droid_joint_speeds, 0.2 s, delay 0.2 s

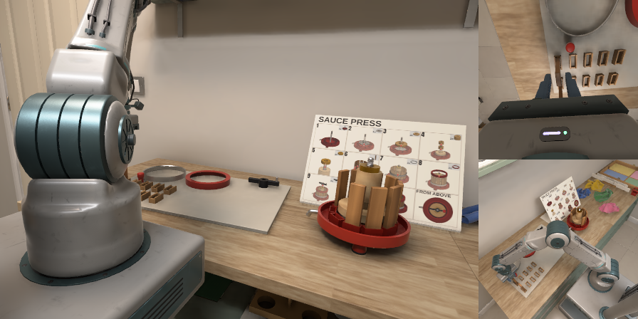R joints -30 41 16 88 -14 53 47, 489 379 126, 0 0 -100, 7 -100 0, 28. Torso joints 580. Base. Camera -193 -337 344, 89 38 -24, 41 -91 4

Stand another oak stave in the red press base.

[-0.01, 0.01, 0.00, 0.00, 0.00, -0.01, 0.00, 0.74, 0.000, 0.000, 0.000, 0.00]
